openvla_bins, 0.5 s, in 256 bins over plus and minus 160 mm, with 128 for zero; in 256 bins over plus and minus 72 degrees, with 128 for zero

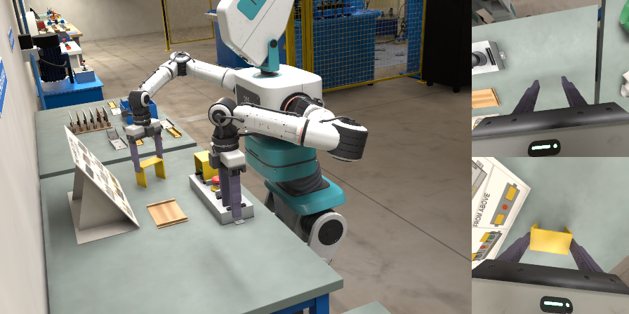R -331 29 1847, 8 93 37, 67 -32 67, 97. L -11 131 1267, 7 93 37, 38 31 -87, 59. Base. Camera 1606, -8 -93 -37

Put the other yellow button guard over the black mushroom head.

134 114 107 128 123 126 168 128 128 128 128 128 128 117 128 128 128
